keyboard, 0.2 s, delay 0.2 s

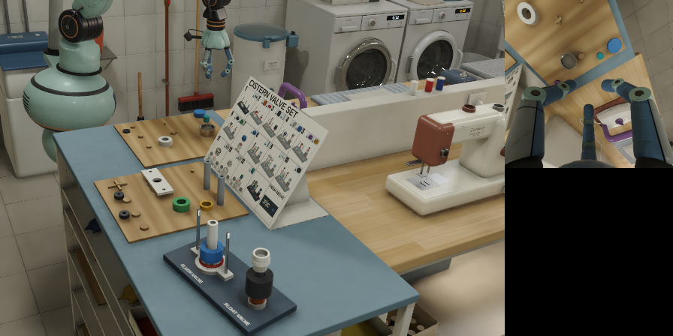R -83 693 1917, 0 100 0, 55 0 83, 44, tips 0 -30 147, 26 15 147, -26 15 147. Base. Camera 902, 3 48 88, 100 -6 0

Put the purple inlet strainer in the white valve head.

> d5 f9 s9 x1
